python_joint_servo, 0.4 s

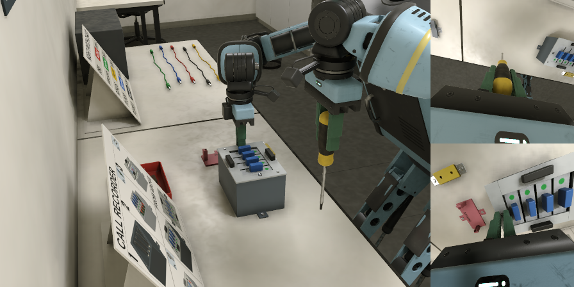R joints 95 21 -71 99 -107 104 78, 478 -66 117, -1 0 -100, 9 100 0, 7. L joints 134 61 -86 110 -73 106 -127, 435 313 312, -1 0 -100, 1 -100 0, 29. Torso joints 426. Base. Camera 794 965 702, -20 -85 -48, -97 25 -4
right.servo_j([1.655, 0.365, -1.242, 1.725, -1.860, 1.812, 1.363])
right.gripper.move(0.007)
left.servo_j([2.344, 1.058, -1.501, 1.924, -1.270, 1.857, -2.215])
left.gripper.move(0.029)
torso.move(0.426)
base.move(0.000, 0.000, 0.000)

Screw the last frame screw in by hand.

right.gripper.move(0.022)
left.gripper.move(0.000)
